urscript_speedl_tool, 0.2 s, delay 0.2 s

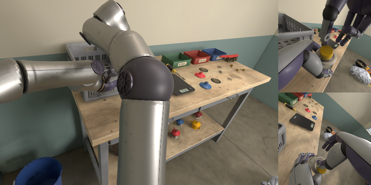R 38 317 547, 0 100 1, 98 0 22, 47, tips 21 19 136, 25 83 138, 5 83 138, -11 31 88. L 34 405 543, 79 61 -8, -12 3 -99, 53, tips 18 -13 137, 25 -80 137, 5 -85 137, -15 -82 133. Camera 535, 7 58 81, 99 -11 0

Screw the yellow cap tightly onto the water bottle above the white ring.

speedl(in_tool([0.000, 0.000, 0.000, 0.00, 0.00, 0.00]), a=5) # right
rq_move(103) # right
set_thumb([-0.003, 0.009, 0.004]) # right
set_index([0.000, 0.000, 0.000]) # right
set_middle([0.000, 0.000, 0.000]) # right
set_ring([0.000, 0.000, 0.000]) # right
speedl(in_tool([0.000, 0.000, 0.000, 0.00, 0.00, 0.00]), a=5) # left
rq_move(163) # left
set_thumb([0.000, 0.000, 0.000]) # left
set_index([0.000, 0.000, 0.000]) # left
set_middle([0.000, 0.000, 0.000]) # left
set_ring([0.000, 0.000, 0.000]) # left
